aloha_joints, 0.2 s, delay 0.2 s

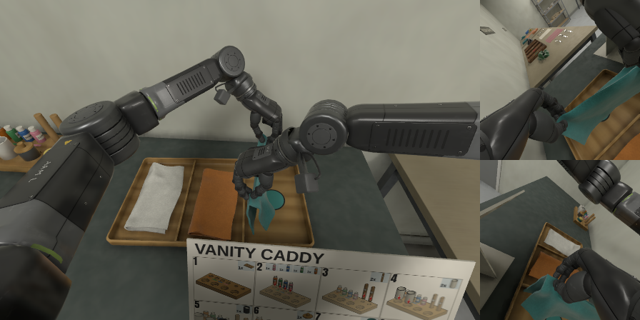R joints 108 21 -107 106 111 -38 -15, 377 70 192, 0 2 -100, 0 100 2, 0, tips 16 42 122, 22 56 125, 5 54 124, -10 43 56, -22 42 51. L joints 86 24 -75 60 110 -76 -57, 573 74 192, 0 -2 -100, -1 100 -2, 1, tips 17 -41 122, 23 -59 126, 7 -55 125, -10 -43 56, -22 -42 51. Torso joints 298. Base. Head 14 43. Camera 92 20 591, 68 18 -71, 25 -97 -1
[1.495, 0.416, -1.303, 1.052, 1.916, -1.325, -0.988, 0.01, 0.017, -0.041, 0.122, 0.023, -0.059, 0.126, 0.007, -0.055, 0.125, -0.010, -0.043, 0.056, -0.022, -0.042, 0.051, 1.886, 0.373, -1.871, 1.843, 1.942, -0.664, -0.265, 0.00, 0.016, 0.042, 0.122, 0.022, 0.056, 0.125, 0.005, 0.054, 0.124, -0.010, 0.043, 0.056, -0.022, 0.042, 0.051, 0.298, 0.000, 0.000, 0.000, 0.250, 0.752]

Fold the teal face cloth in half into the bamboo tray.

[1.496, 0.417, -1.303, 1.055, 1.916, -1.324, -0.987, 0.00, 0.018, -0.063, 0.112, 0.020, -0.042, 0.119, 0.005, -0.044, 0.119, -0.011, -0.042, 0.056, -0.021, -0.041, 0.051, 1.888, 0.373, -1.872, 1.845, 1.942, -0.662, -0.262, 0.00, 0.018, 0.062, 0.113, 0.020, 0.044, 0.120, 0.005, 0.044, 0.119, -0.010, 0.043, 0.056, -0.021, 0.041, 0.052, 0.298, 0.000, 0.000, 0.000, 0.247, 0.753]
